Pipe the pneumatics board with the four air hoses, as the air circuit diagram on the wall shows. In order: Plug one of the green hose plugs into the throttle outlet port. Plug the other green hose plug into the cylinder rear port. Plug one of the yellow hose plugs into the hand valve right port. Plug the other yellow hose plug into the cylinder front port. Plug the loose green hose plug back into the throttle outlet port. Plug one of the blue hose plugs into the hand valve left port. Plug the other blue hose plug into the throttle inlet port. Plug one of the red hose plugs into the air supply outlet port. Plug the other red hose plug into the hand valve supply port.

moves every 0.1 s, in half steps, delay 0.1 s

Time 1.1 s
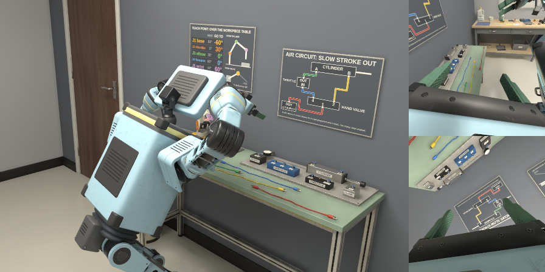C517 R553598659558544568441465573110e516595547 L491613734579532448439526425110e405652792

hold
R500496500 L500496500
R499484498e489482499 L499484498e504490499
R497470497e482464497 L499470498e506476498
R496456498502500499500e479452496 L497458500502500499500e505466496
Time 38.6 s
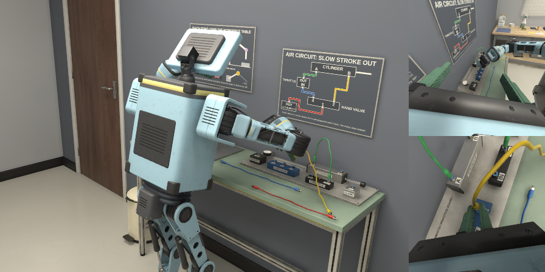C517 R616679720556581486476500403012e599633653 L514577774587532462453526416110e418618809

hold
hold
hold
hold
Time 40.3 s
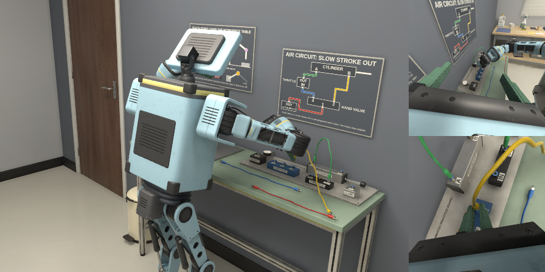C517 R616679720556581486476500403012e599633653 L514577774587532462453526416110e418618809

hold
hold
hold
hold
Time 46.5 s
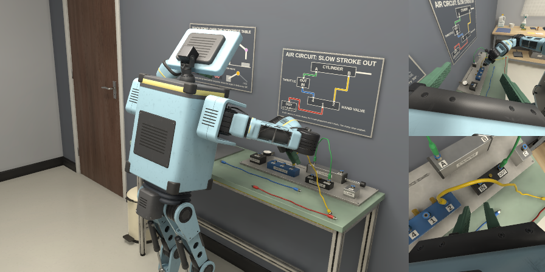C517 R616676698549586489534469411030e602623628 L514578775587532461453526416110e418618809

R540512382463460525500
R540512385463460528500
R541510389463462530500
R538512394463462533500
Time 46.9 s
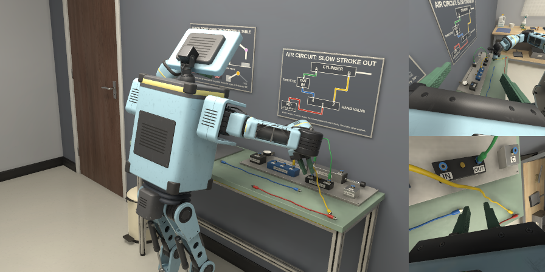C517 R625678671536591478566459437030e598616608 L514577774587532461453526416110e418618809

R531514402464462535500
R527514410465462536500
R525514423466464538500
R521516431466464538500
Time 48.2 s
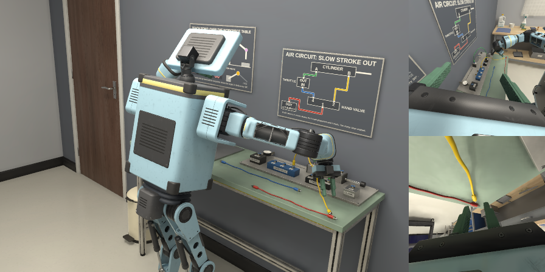C517 R636686634504580440600500506030e597617605 L514577774587532462453526416110e418618809

R497510484500502500492
R496522467
R495532460500504500500
R496536464500506500500
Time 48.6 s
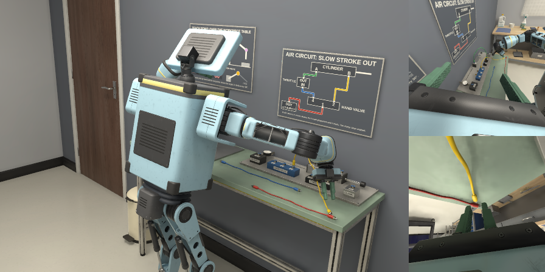C517 R635690630503580440600500505022e596617603 L514577775587532462453526416110e418618809

R497538471502506499500e496498493
R499536477502504499500
R500526484
R498520488
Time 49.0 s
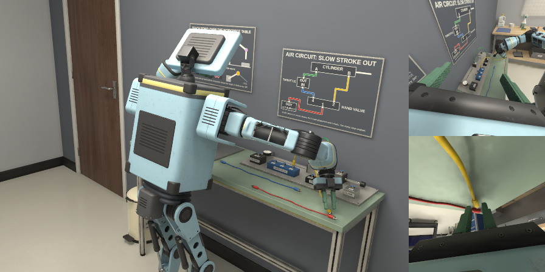C517 R635697624501580441600499501022e595617601 L514577774587532462453526416110e418618809

R499512496
R500506497
R500502500
hold
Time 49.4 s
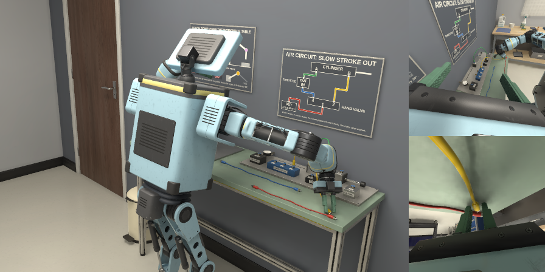C517 R634700622501580441600499501022e595618601 L514577774587532462453526416110e418618809

hold
R500500500500500500478
hold
hold
hold
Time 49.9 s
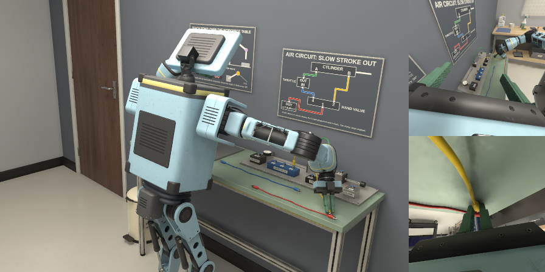C517 R634700622501580441600499501013e595618601 L514577774587532462453526416110e418618809

R501486504503500500500
R506462511506500498500
R514440527518500493500
R521428548538498487500
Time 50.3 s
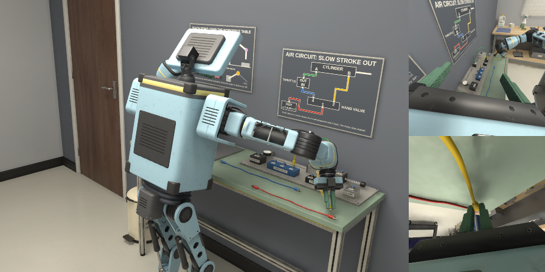C517 R635694624503583444600498501012e594616599 L515577774587532462453526416110e418618809

R532430567553496483500
R541440585557494484500
R548450600557494487500
R552460608554492490500
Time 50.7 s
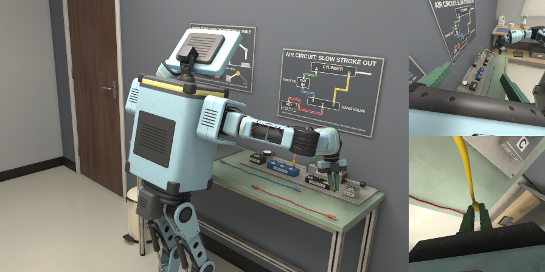C517 R643680640514597479599486502012e590611592 L514577774587532462453526416110e418618809

R553470612552490491500
R553478612550490495500
R554484613550490501500e524508545
R554490613548490505500
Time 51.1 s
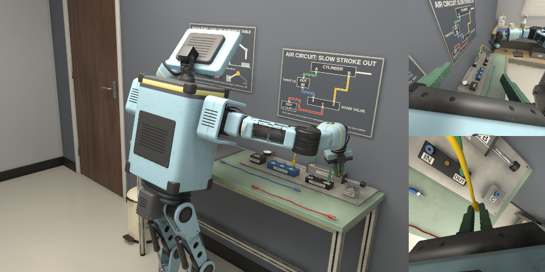C517 R655674665519596519598481502012e593611597 L514577774587532462453526416110e418618809

R553492612549492506500
R550500612550492511500
R547502601550492514500
R536506582547494516500
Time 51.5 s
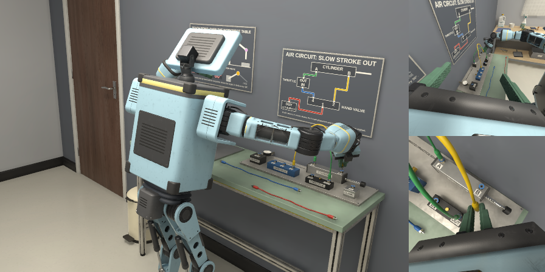C517 R667673689510583554599487502012e599616611 L514577774587532462453526416110e418618808

R528508565542496517500
R519512549537498516500
R511516532529500513500
R503514516516500507500
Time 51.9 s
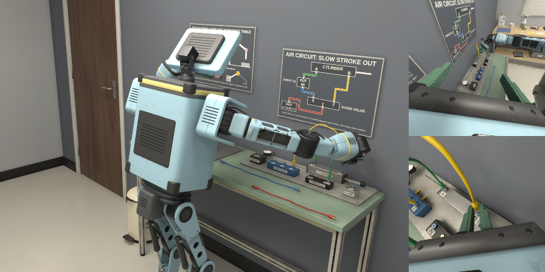C517 R672674701500566575600497502012e602625630 L514577774587532462453526416110e418618808

R499508506
hold
hold
hold
R499508496503500500500
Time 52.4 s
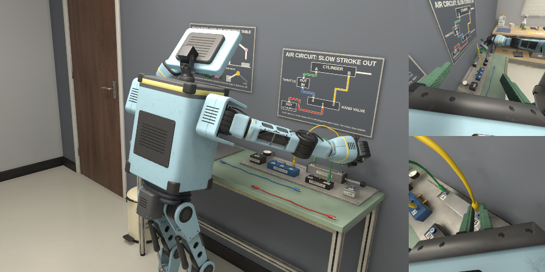C517 R672676704498560580600500502012e601628636 L514577774587532462453526416110e418618808

R498516491
R499520493503500500500
R499516498
R498512501
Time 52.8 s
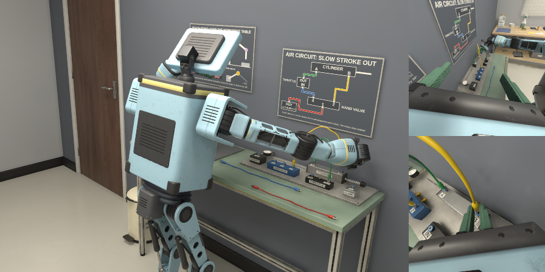C517 R672679702498559581600500502012e601629636 L514577774587532462453526416110e418618808

R500510500
R500512500
R500514500
R500520497
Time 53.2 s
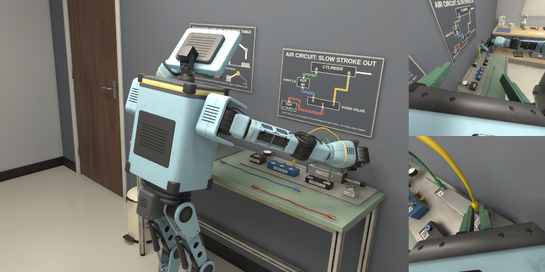C517 R672681702498558581600500502012e601630638 L514577774587532462453526416110e418618808

R500526497
R500530497
R500532497
R500532497e501506504
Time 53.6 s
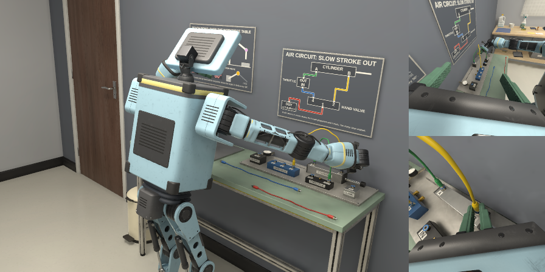C517 R672682702499556583600500502012e600631641 L514577774587532462453526416110e418618808

R500522497e501504494
R500516497e501502492
R502508499
R500502500
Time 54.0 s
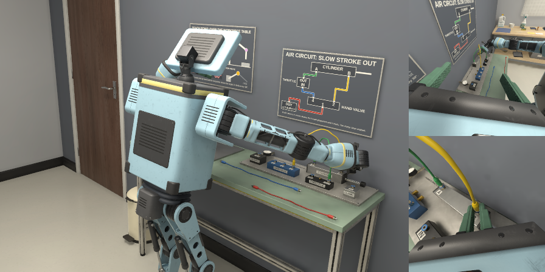C517 R672683702499557582600500502013e601631641 L514578775587532462453526416110e418618809

R500498500
hold
hold
hold
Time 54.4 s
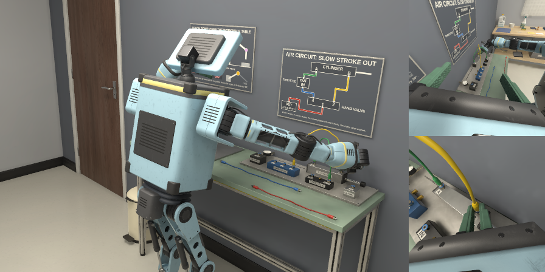C517 R672683702498559581600500502013e601631639 L515577774587532462453526416110e418618809

hold
R500498500500500500517
hold
hold
hold
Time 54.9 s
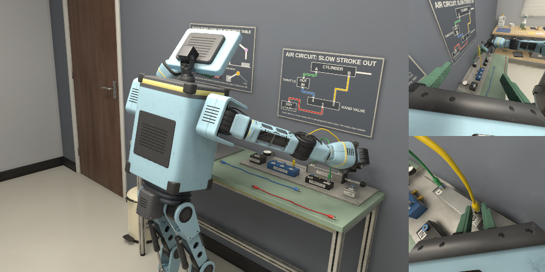C517 R672683703498559581600500502028e601631639 L514577774587532462453526416110e418618809

R500496487
R500482469
R497470461501508507500
R485468466501520517500
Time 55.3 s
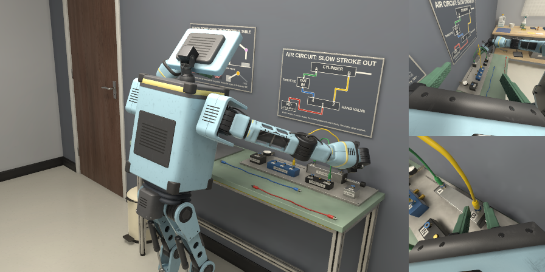C517 R672681699498559581600500502030e601630634 L514577775587532461453526416110e418618809

R474470475501528523500
R457474489502528527500
R440476503501526530500
R429476511501526530500
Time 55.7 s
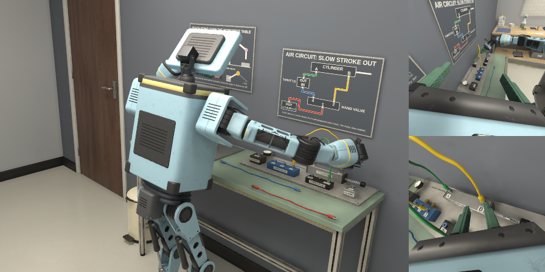C517 R667674694505559581597515483030e598626614 L514577774587532461453526416110e418618809

R413476520501526533500
R395478526501526536500
R387478533499524537500
R387482538498522538500
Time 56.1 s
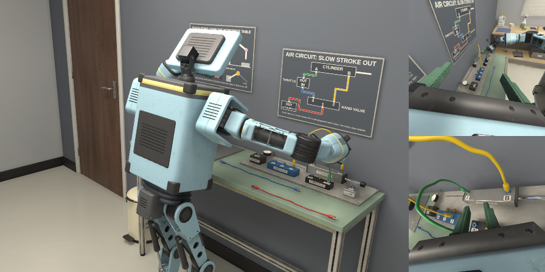C517 R648669698508560580585537464030e594619599 L514577774587532461453526416110e418618809

R386486541498520538500e495478488
R388490543496518537500e502484499
R387492546495518538500
R383498549493518542500
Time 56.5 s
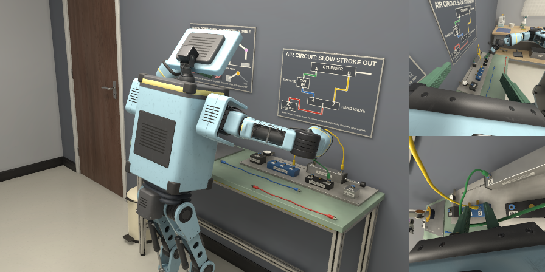C517 R624666707504563578565557450029e592614596 L515577774587532461453526416110e418618809

R372494555494518543500
R381504551489518543500
R383508552487518544500
R387510554487520547500
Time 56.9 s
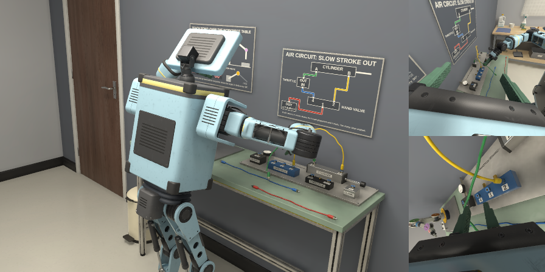C517 R599666718496567574538569439030e595616602 L514577775587532462453526416110e418618809

R389516557485520548500e523530579
R388520558482520551500e520534587
R392522557481522552500e514540592
R398526558479524553500e505544591
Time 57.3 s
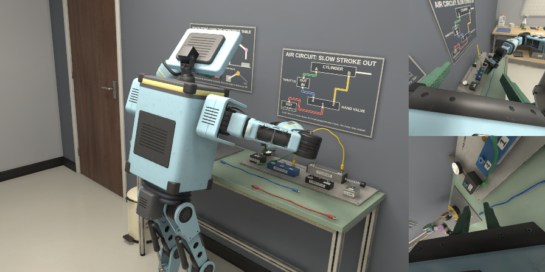C517 R574669731482571568502569428030e600623619 L514577774587532462453526416110e418618809

R405530554476524553500
R412528551475524552500
R421532546475524552500
R432530543475524552500
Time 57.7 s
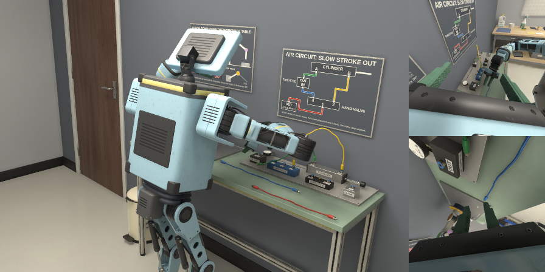C517 R553675743465572560463549421030e600633639 L514577774587532462453526416110e418618809

R442530537474524550500
R451532532474526550500e479536541
R462532526479522541500
R474532519486512524500
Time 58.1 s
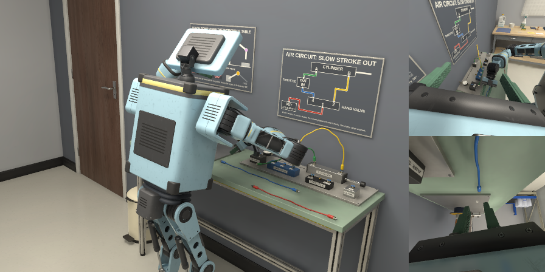C517 R541681751451567555438518423030e595643650 L514577774587532462453526416110e418618809

R485524513493506511500
R494514505
R498506501
R500502500
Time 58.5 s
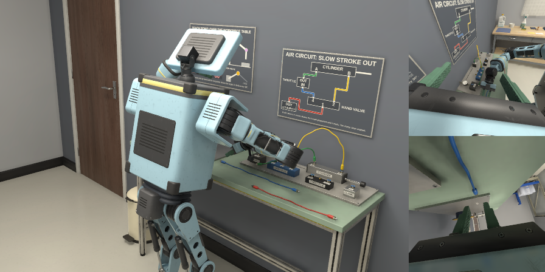C517 R535688755445564554430500429030e592647654 L514577774587532462453526416110e418618809

hold
hold
R491510508500500500492
R481522518
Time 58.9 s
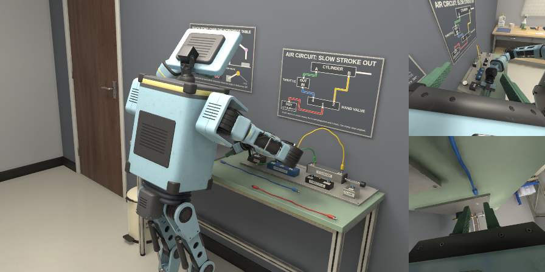C517 R535688755445564554430500429029e592647654 L514577774587532462453526416110e418618809

R477530522499500498500
R478532523
R480532519499500498500
R484530515
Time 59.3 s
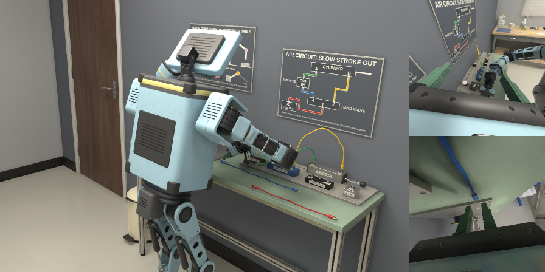C517 R530695760446565553430500428022e589651659 L514578775587532462453526416110e418618809

R489522512
R492516509
R495508504
R498504501
